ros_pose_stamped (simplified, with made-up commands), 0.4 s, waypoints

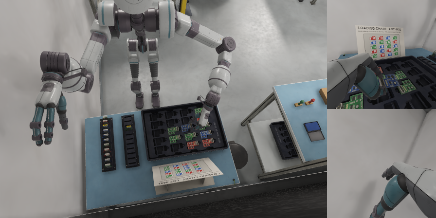R 930 -233 904, 81 0 -58, 58 -1 81, 119, tips 21 -14 152, 30 130 154, 6 130 154. L 660 358 114, 8 -57 -82, -100 -8 -5, 13, tips 21 -33 153, 23 -79 155, 9 -55 79. Base. Camera 1155 101 1582, -40 3 -92, 5 100 2
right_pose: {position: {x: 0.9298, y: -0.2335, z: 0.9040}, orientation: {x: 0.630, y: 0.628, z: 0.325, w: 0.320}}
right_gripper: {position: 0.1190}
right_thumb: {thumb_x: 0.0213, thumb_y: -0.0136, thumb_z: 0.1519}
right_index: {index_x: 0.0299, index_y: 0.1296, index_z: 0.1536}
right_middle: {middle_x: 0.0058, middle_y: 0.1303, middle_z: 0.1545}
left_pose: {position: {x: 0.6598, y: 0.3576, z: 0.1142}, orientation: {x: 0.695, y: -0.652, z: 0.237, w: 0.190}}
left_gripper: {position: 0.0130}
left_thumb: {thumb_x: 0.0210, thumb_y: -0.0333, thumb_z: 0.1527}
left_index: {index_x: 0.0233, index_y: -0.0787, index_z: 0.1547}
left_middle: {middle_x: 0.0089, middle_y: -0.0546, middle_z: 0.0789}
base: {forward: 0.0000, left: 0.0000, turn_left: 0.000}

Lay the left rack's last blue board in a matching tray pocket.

right_pose: {position: {x: 0.9293, y: -0.2341, z: 0.9031}, orientation: {x: 0.632, y: 0.631, z: 0.320, w: 0.316}}
right_thumb: {thumb_x: 0.0212, thumb_y: -0.0135, thumb_z: 0.1519}
right_index: {index_x: 0.0300, index_y: 0.1295, index_z: 0.1536}
right_middle: {middle_x: 0.0057, middle_y: 0.1302, middle_z: 0.1545}
left_pose: {position: {x: 0.6429, y: 0.3913, z: 0.0981}, orientation: {x: 0.710, y: -0.629, z: 0.240, w: 0.209}}
left_gripper: {position: 0.0000}
left_thumb: {thumb_x: 0.0236, thumb_y: -0.0517, thumb_z: 0.1481}
left_index: {index_x: 0.0262, index_y: -0.0606, index_z: 0.1487}
left_middle: {middle_x: 0.0089, middle_y: -0.0547, middle_z: 0.0788}
base: {forward: -0.0001, left: 0.0004, turn_left: 0.000}
